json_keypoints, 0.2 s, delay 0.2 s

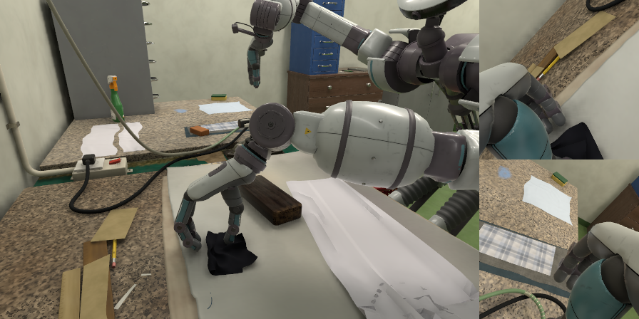R 646 -306 233, -1 1 -100, -23 -97 -1, 52, tips 22 21 153, 30 94 154, 6 94 154. L 959 312 22, 7 14 -99, -99 16 -4, 45, tips 21 -23 153, 30 -88 154, 6 -88 154. Camera 1053 833 402, -27 -89 -37, -96 29 -2
{"right": {"points": [646.9, -307.3, 352.8, 654.4, -271.0, 233.0, 637.8, -341.5, 232.5], "thumb": [21.6, 21.4, 153.4], "index": [29.8, 94.1, 154.5], "middle": [5.7, 94.4, 154.3]}, "left": {"points": [950.8, 294.9, 140.8, 927.1, 317.3, 20.9, 990.9, 307.1, 23.8], "thumb": [21.2, -23.0, 152.9], "index": [29.9, -88.1, 154.2], "middle": [5.7, -88.1, 154.3]}}

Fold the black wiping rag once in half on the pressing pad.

{"right": {"points": [647.2, -307.3, 352.6, 654.8, -270.9, 232.9, 638.1, -341.7, 232.4], "thumb": [21.7, 21.1, 153.4], "index": [29.4, 94.7, 155.1], "middle": [5.7, 95.1, 154.3]}, "left": {"points": [951.4, 294.4, 139.9, 931.1, 316.3, 20.0, 989.0, 307.1, 22.9], "thumb": [22.5, -28.7, 153.0], "index": [29.9, -88.2, 154.2], "middle": [5.7, -87.8, 154.3]}}
